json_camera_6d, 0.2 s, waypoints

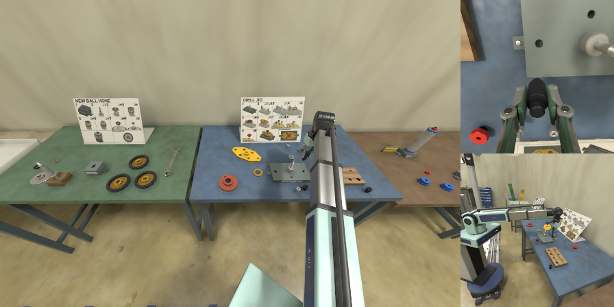R 424 6 860, 0 70 71, -100 1 -1, 25. Base. Camera 716, 0 -70 -71
{"arm": {"position": [0.424, 0.006, 0.860], "rotation": [0.014, 0.709, -0.705, -1.000, 0.011, -0.008], "gripper": 0.025}, "base": [0.000, 0.000, 0.000]}

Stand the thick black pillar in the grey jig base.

{"arm": {"position": [0.375, 0.002, 0.862], "rotation": [0.014, 0.710, -0.704, -1.000, 0.009, -0.011], "gripper": 0.016}, "base": [0.000, 0.000, 0.000]}
